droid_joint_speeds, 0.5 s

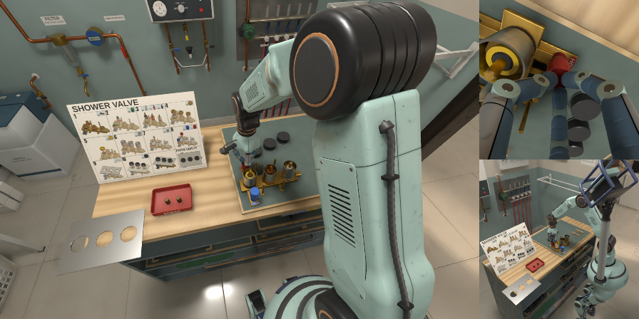R joints -4 25 104 -1 43 14, 471 32 91, 0 0 -100, 99 -16 0, 8, tips 0 -11 146, 10 6 146, -11 7 146. Torso joints 285. Base. Head -17 52. Camera 43 187 669, 59 -18 -78, -30 -96 0

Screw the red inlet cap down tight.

[0.00, 0.01, 0.00, 0.00, 0.00, 1.86, 0.91, 0.000, -0.002, 0.001, 0.002, -0.001, 0.001, 0.002, -0.001, 0.002, 0.000, 0.000, 0.000, 0.000, 0.00, 0.00]
